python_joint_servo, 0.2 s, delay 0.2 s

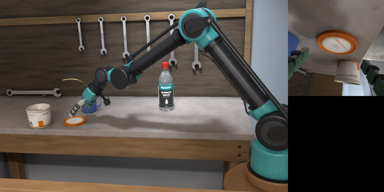R joints 21 41 123 5 49 -8, 1045 -347 56, 64 -17 -75, 26 97 0, 116. Camera 459 1046 577, 18 -94 -30, -98 -17 -5
arm.servo_j([0.372, 0.709, 2.151, 0.096, 0.851, -0.145])
arm.gripper.move(0.116)

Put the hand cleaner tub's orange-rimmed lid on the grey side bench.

arm.servo_j([0.374, 0.617, 2.039, 0.098, 0.850, -0.147])
